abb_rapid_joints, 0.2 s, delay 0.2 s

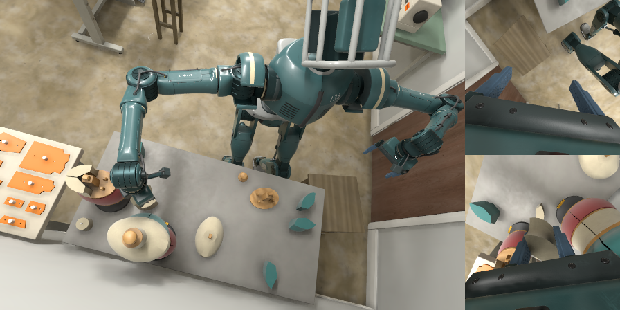R joints 103 86 -94 89 -89 100 61, 388 -536 1022, 0 1 -100, 84 54 0, 39. L joints 68 84 -47 138 104 -106 2, 280 310 1043, 0 0 -100, -80 -59 0, 106. Torso joints 397. Base. Camera 552 -374 1835, -34 15 -93, 3 99 15
T_ROB_R: MoveAbsJ [103.1,85.6,-93.6,89.3,-88.7,99.7,60.9], vmax, fine, tool0;
T_ROB_R: g_MoveTo 39.1;
T_ROB_L: MoveAbsJ [67.5,83.6,-46.9,137.9,104.1,-105.6,1.7], vmax, fine, tool0;
T_ROB_L: g_MoveTo 106.0;
Set_torso [397.0];
Set_base [0.0,0.0,0.0];

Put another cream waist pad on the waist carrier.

T_ROB_R: MoveAbsJ [103.6,81.8,-94.4,67.0,-91.9,99.1,74.6], vmax, fine, tool0;
T_ROB_R: g_MoveTo 26.8;
T_ROB_L: MoveAbsJ [67.5,83.7,-46.9,137.9,104.0,-105.5,1.7], vmax, fine, tool0;
